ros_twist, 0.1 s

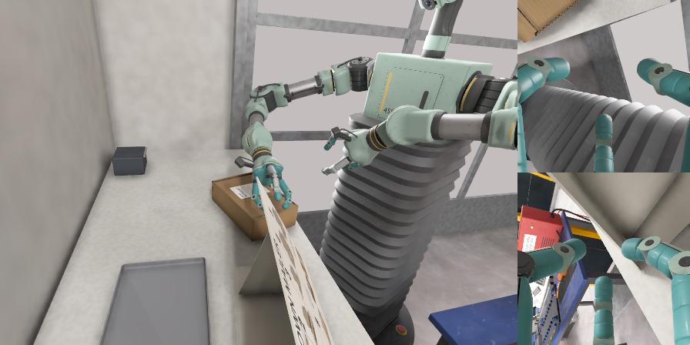R 564 -32 155, 35 87 -36, -24 -28 -93, 37, tips 0 -26 147, 23 13 147, -23 13 147. L 366 -28 235, -7 -74 -67, -6 -67 74, 67, tips 0 41 147, 36 -21 147, -36 -21 146. Base. Camera 1003 422 549, -57 -69 -44, -80 60 8

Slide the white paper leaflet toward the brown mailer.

right_twist: {linear: {x: 0.019, y: 0.046, z: -0.003}, angular: {x: 0.29, y: -0.37, z: -0.01}}
right_gripper: {position: 0.037}
right_thumb: {thumb_x: 0.000, thumb_y: 0.000, thumb_z: 0.000}
right_index: {index_x: 0.000, index_y: 0.000, index_z: 0.000}
right_middle: {middle_x: 0.000, middle_y: 0.000, middle_z: 0.000}
left_twist: {linear: {x: 0.000, y: 0.000, z: 0.000}, angular: {x: 0.00, y: 0.00, z: 0.00}}
left_gripper: {position: 0.067}
left_thumb: {thumb_x: 0.000, thumb_y: 0.000, thumb_z: 0.000}
left_index: {index_x: 0.000, index_y: 0.000, index_z: 0.000}
left_middle: {middle_x: 0.000, middle_y: 0.000, middle_z: 0.000}
cmd_vel: {linear: {x: 0.000, y: 0.000}, angular: {z: 0.00}}
